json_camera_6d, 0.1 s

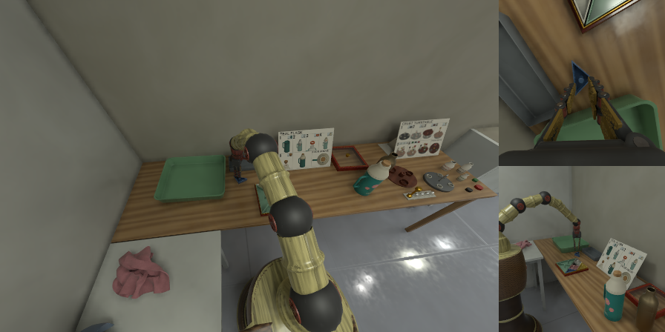R -73 51 1154, 0 65 76, -28 73 -63, 28. Base. Camera 1779, 0 -66 -75
{"arm": {"position": [-0.073, 0.051, 1.154], "rotation": [0.960, 0.213, -0.180, -0.279, 0.727, -0.628], "gripper": 0.028}, "base": [0.000, 0.000, 0.000]}

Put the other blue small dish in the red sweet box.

{"arm": {"position": [-0.072, 0.061, 1.167], "rotation": [0.960, 0.213, -0.180, -0.279, 0.727, -0.628], "gripper": 0.028}, "base": [0.000, 0.000, 0.000]}
